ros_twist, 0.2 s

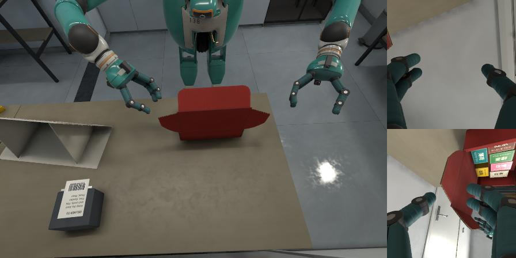R 602 -201 1033, 38 61 -70, -92 36 -18, 44, tips 0 -31 145, 12 29 147, -12 30 146. L 659 274 1050, 85 -41 -33, 48 86 19, 88, tips 0 53 145, 12 -52 147, -12 -52 147. Base. Camera 981 -67 1491, -51 -1 -86, 4 100 -4

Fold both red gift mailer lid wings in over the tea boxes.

right_twist: {linear: {x: 0.000, y: 0.000, z: 0.000}, angular: {x: 0.00, y: 0.00, z: 0.00}}
right_gripper: {position: 0.044}
right_thumb: {thumb_x: 0.000, thumb_y: 0.000, thumb_z: 0.000}
right_index: {index_x: 0.000, index_y: 0.000, index_z: 0.000}
right_middle: {middle_x: 0.000, middle_y: 0.000, middle_z: 0.000}
left_twist: {linear: {x: -0.030, y: -0.065, z: -0.166}, angular: {x: 0.39, y: 0.65, z: -0.30}}
left_gripper: {position: 0.088}
left_thumb: {thumb_x: 0.000, thumb_y: 0.000, thumb_z: 0.000}
left_index: {index_x: 0.000, index_y: 0.000, index_z: 0.000}
left_middle: {middle_x: 0.000, middle_y: 0.000, middle_z: 0.000}
cmd_vel: {linear: {x: 0.000, y: 0.000}, angular: {z: 0.00}}
